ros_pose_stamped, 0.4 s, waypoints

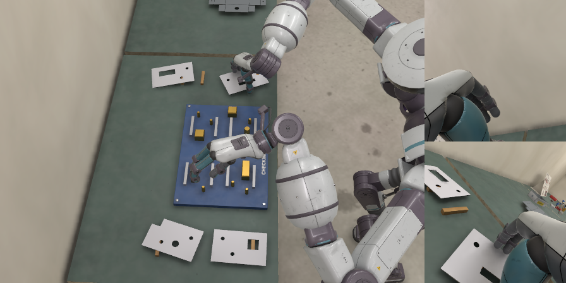R 684 -314 878, 3 -14 -99, 48 -86 13, 93, tips 21 1 153, 30 114 155, 6 115 154. L 766 341 1195, 53 18 -83, -73 -39 -56, 42, tips 22 -27 153, 30 -89 154, 6 -90 154. Base. Camera 652 1089 2342, 7 -60 -80, -100 -7 -4
right_pose: {position: {x: 0.6841, y: -0.3143, z: 0.8778}, orientation: {x: 0.966, y: 0.251, z: -0.002, w: 0.070}}
right_gripper: {position: 0.0926}
right_thumb: {thumb_x: 0.0215, thumb_y: 0.0014, thumb_z: 0.1531}
right_index: {index_x: 0.0299, index_y: 0.1142, index_z: 0.1547}
right_middle: {middle_x: 0.0061, middle_y: 0.1145, middle_z: 0.1540}
left_pose: {position: {x: 0.7657, y: 0.3407, z: 1.1946}, orientation: {x: -0.813, y: 0.502, z: -0.187, w: 0.227}}
left_gripper: {position: 0.0419}
left_thumb: {thumb_x: 0.0217, thumb_y: -0.0270, thumb_z: 0.1533}
left_index: {index_x: 0.0297, index_y: -0.0889, index_z: 0.1541}
left_middle: {middle_x: 0.0059, middle_y: -0.0896, middle_z: 0.1542}
base: {forward: 0.0000, left: 0.0000, turn_left: 0.000}

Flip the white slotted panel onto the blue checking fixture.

right_pose: {position: {x: 0.6882, y: -0.3234, z: 0.8816}, orientation: {x: 0.967, y: 0.247, z: -0.001, w: 0.064}}
right_gripper: {position: 0.0984}
right_thumb: {thumb_x: 0.0215, thumb_y: -0.0005, thumb_z: 0.1531}
right_index: {index_x: 0.0299, index_y: 0.1155, index_z: 0.1547}
right_middle: {middle_x: 0.0061, middle_y: 0.1150, middle_z: 0.1540}
left_pose: {position: {x: 0.7653, y: 0.3405, z: 1.1944}, orientation: {x: -0.813, y: 0.502, z: -0.187, w: 0.227}}
left_thumb: {thumb_x: 0.0217, thumb_y: -0.0262, thumb_z: 0.1532}
left_index: {index_x: 0.0297, index_y: -0.0889, index_z: 0.1544}
left_middle: {middle_x: 0.0059, middle_y: -0.0908, middle_z: 0.1545}
base: {forward: 0.0000, left: 0.0006, turn_left: 0.000}
